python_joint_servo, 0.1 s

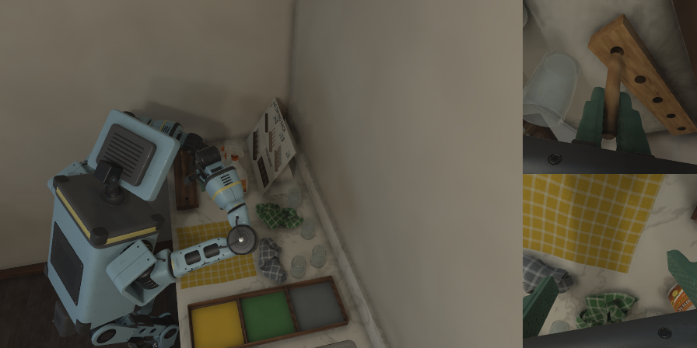R joints 129 33 -66 108 -67 115 -98, 407 -146 268, 0 0 -100, 0 100 0, 110. L joints 129 32 -103 96 -104 79 -98, 603 174 96, 41 12 -91, -28 96 0, 13. Torso joints 423. Base. Camera -114 -1002 1396, 47 52 -71, 75 -66 1
right.servo_j([2.250, 0.584, -1.158, 1.877, -1.176, 2.011, -1.715])
right.gripper.move(0.110)
left.servo_j([2.246, 0.563, -1.803, 1.679, -1.815, 1.376, -1.703])
left.gripper.move(0.013)
torso.move(0.423)
base.move(0.000, 0.000, 0.000)

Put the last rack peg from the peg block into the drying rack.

left.servo_j([2.280, 0.571, -1.783, 1.730, -1.788, 1.419, -1.676])
left.gripper.move(0.000)
